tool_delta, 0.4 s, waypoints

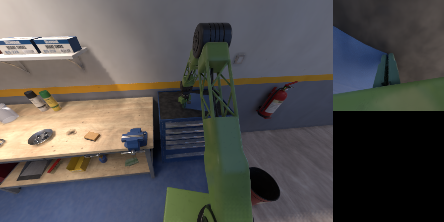R 169 697 820, 3 100 2, -84 4 -54, 4. Base. Head 8 42. Camera 1652, 0 67 74, 100 0 0

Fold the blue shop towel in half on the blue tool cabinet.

R500496502500500500496 B500500500 E501500
